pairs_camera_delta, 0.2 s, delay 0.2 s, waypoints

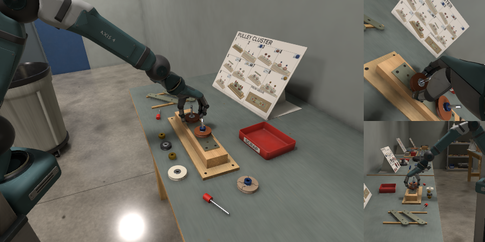R 38 -18 857, 7 86 51, 91 -27 33, 49, tips 16 12 124, 21 78 126, 5 76 125. Base. Camera 505, -7 -86 -51

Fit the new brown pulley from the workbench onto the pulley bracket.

position x=+0 y=+0 z=+0 rotation rx=-0.2 ry=+0.5 rz=+0.4 grip=+5 thumb thumb_x=+0 thumb_y=-3 thumb_z=+0 index index_x=+0 index_y=+3 index_z=+0 middle middle_x=+0 middle_y=+3 middle_z=+0 | base forward=+0 left=+0 turn_left=+0.1
